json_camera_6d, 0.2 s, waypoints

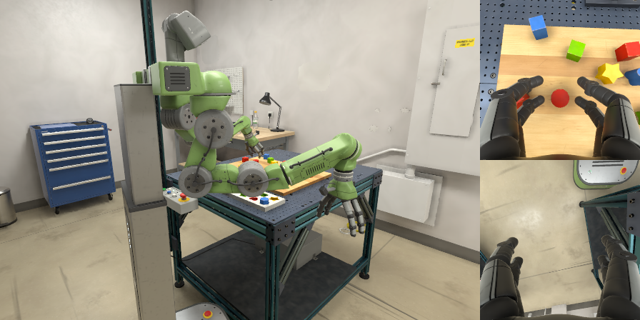R 331 205 914, 1 97 25, -46 -22 86, 126, tips 18 -74 147, 18 74 147, -18 74 147, -18 -74 147. L 115 -39 1833, 38 75 54, 68 18 -71, 52, tips 18 34 146, 18 -34 146, -18 -34 147, -18 34 147. Base. Camera 523, -1 -97 -25
{"right": {"position": [0.331, 0.205, 0.914], "rotation": [-0.886, 0.126, -0.447, -0.464, -0.219, 0.858], "gripper": 0.126, "thumb": [0.018, -0.074, 0.147], "index": [0.018, 0.074, 0.147], "middle": [-0.018, 0.074, 0.147], "ring": [-0.018, -0.074, 0.147]}, "left": {"position": [0.115, -0.039, 1.833], "rotation": [0.630, -0.638, 0.443, 0.679, 0.175, -0.713], "gripper": 0.052, "thumb": [0.018, 0.034, 0.146], "index": [0.018, -0.034, 0.146], "middle": [-0.018, -0.034, 0.147], "ring": [-0.018, 0.034, 0.147]}, "base": [0.000, 0.000, 0.000]}

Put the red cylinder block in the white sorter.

{"right": {"position": [0.331, 0.205, 0.914], "rotation": [-0.886, 0.127, -0.446, -0.464, -0.220, 0.858], "gripper": 0.126, "thumb": [0.018, -0.074, 0.147], "index": [0.018, 0.074, 0.147], "middle": [-0.018, 0.074, 0.147], "ring": [-0.018, -0.074, 0.147]}, "left": {"position": [0.115, -0.038, 1.832], "rotation": [0.630, -0.638, 0.443, 0.678, 0.175, -0.713], "gripper": 0.052, "thumb": [0.018, 0.034, 0.146], "index": [0.018, -0.034, 0.146], "middle": [-0.018, -0.033, 0.147], "ring": [-0.018, 0.033, 0.147]}, "base": [0.000, 0.000, 0.000]}
